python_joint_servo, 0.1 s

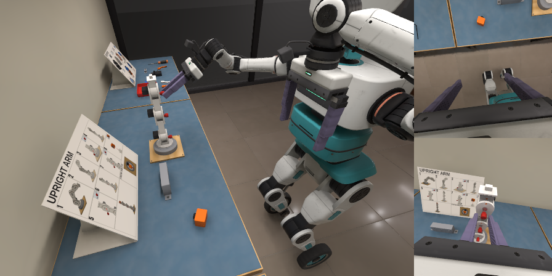R joints 74 50 -51 108 45 -83 47, 640 -277 296, 82 -3 -57, -4 -100 0, 30. L joints 131 43 -90 108 -52 106 -109, 342 171 341, 0 0 -100, 0 -100 0, 128. Torso joints 304. Base. Camera 689 511 654, -21 -76 -62, -96 29 -3
right.servo_j([1.289, 0.876, -0.882, 1.883, 0.782, -1.442, 0.817])
right.gripper.move(0.030)
left.servo_j([2.284, 0.742, -1.575, 1.883, -0.905, 1.844, -1.906])
left.gripper.move(0.128)
torso.move(0.304)
base.move(0.000, 0.000, 0.000)

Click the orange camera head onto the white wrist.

right.servo_j([1.285, 0.882, -0.861, 1.956, 0.814, -1.525, 0.852])
right.gripper.move(0.070)
left.servo_j([2.282, 0.744, -1.576, 1.888, -0.908, 1.841, -1.906])
torso.move(0.306)
